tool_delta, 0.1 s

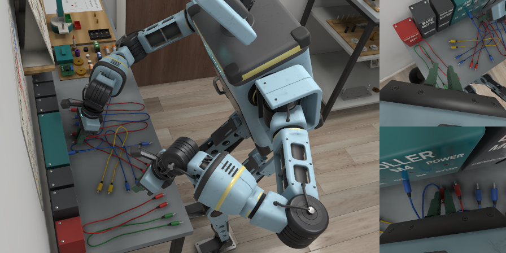R -242 1091 935, -33 93 -13, -36 0 93, 11. L -20 929 652, -45 87 19, 39 0 92, 23. Base. Camera 1110, 9 72 69, 99 -13 0

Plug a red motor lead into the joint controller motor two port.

R504500491500500500489 B500500500
